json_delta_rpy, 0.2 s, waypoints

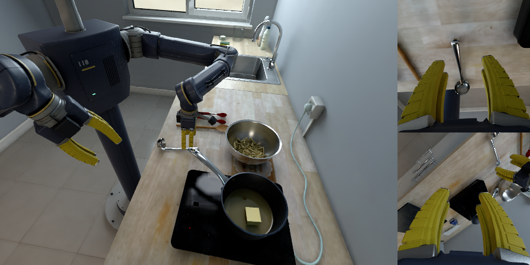R 421 -237 289, 22 35 -91, 21 90 39, 57. L 482 71 94, 0 0 -100, 45 -89 0, 71. Camera 805 -385 675, -38 62 -69, 84 55 4

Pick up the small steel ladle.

{"right": {"position": {"x": 0.4, "y": 0.2, "z": -0.1}, "rotation": {"roll": 0.3, "pitch": 0.0, "yaw": -0.4}}, "left": {"position": {"x": 0.2, "y": -2.2, "z": -28.1}, "rotation": {"roll": -0.1, "pitch": 0.2, "yaw": -0.1}}}
